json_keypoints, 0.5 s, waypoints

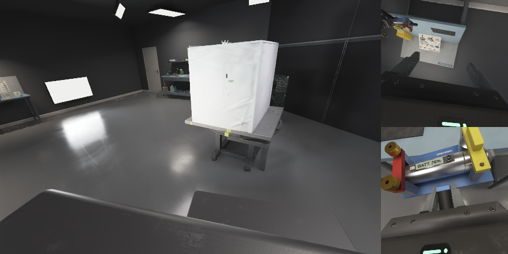R 602 -70 136, 71 -9 -70, -12 -99 0, 28. L 396 530 388, 77 -45 -45, 50 87 0, 110. Base. Camera 21 -37 746, -88 -26 -41, -26 96 -6
{"right": {"points": [516.9, -59.8, 219.9, 605.3, -46.7, 136.4, 599.6, -94.2, 136.6]}, "left": {"points": [303.4, 583.9, 442.0, 428.5, 586.7, 387.4, 363.7, 474.2, 387.7]}, "base": [0.0, 0.0, 0.000]}

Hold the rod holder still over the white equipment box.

{"right": {"points": [514.1, -61.7, 221.0, 602.9, -61.3, 139.6, 600.6, -81.3, 139.5]}, "left": {"points": [303.1, 582.6, 442.7, 428.0, 585.5, 387.9, 363.3, 473.0, 388.2]}, "base": [145.9, -3.2, -0.044]}
